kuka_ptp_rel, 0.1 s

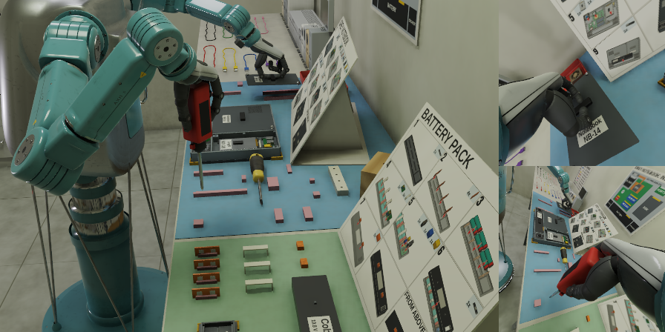R joints 3 63 48 118 111 -102 -23, 336 -395 238, -2 15 -99, 62 78 10, 35, tips 15 13 124, 21 63 126, 4 64 125. L joints 79 71 -83 114 47 -59 60, 525 338 56, 0 0 -100, -100 -7 0, 2, tips 18 -35 106, 19 -60 107, 6 -45 63. Torso joints 247. Base. Camera 402 -1372 624, 2 89 -45, 100 -4 -5

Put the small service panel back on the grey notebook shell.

R: PTP_REL {A1 0.04, A2 0.13, A3 -0.22, A4 -0.02, A5 -0.03, A6 0.17, A7 0.03}
R: GRIP(20.4)
L: PTP_REL {A1 0.87, A2 0.34, A3 0.96, A4 3.97, A5 0.45, A6 -3.49, A7 1.95}
L: GRIP(0.0)
